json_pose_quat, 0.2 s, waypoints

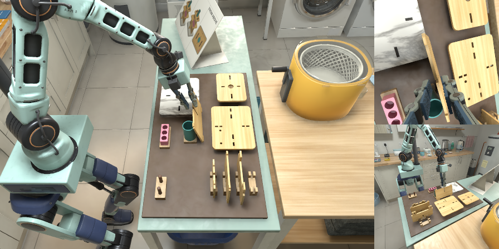R 465 242 150, 31 1 -95, 95 4 31, 22. Base. Camera 515 -478 953, -6 61 -79, 100 3 -5
{"arm": {"position": [0.465, 0.242, 0.150], "rotation": [0.111, 0.684, 0.712, 0.113], "gripper": 0.022}, "base": [0.000, 0.000, 0.000]}

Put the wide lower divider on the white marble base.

{"arm": {"position": [0.469, 0.241, 0.139], "rotation": [0.111, 0.681, 0.715, 0.114], "gripper": 0.018}}
